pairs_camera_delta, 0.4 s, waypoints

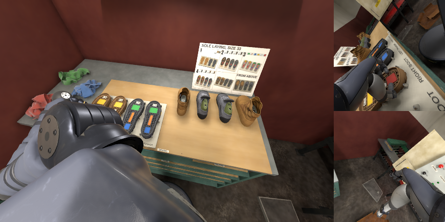R 561 250 160, 0 60 80, 94 -28 20, 96, tips 15 -12 123, 21 106 124, 4 106 125, -13 107 122, -28 104 102. L -331 61 685, 10 43 90, -97 -15 18, 17, tips 17 -24 107, 17 -68 108, 6 -44 65, -10 -42 58, -21 -41 53. Base. Head 45 53. Camera 642, 0 -60 -80

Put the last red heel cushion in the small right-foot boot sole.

R: position x=+0 y=+0 z=+0 thumb thumb_x=+0 thumb_y=+0 thumb_z=+0 | L: position x=+1 y=-5 z=-6 grip=-1 thumb thumb_x=+0 thumb_y=-1 thumb_z=-1 index index_x=-1 index_y=-1 index_z=+0 middle middle_x=+0 middle_y=+0 middle_z=+9 ring ring_x=+0 ring_y=+2 ring_z=+6 little little_x=+0 little_y=+1 little_z=+5 | base forward=+0 left=+0 turn_left=+0.0
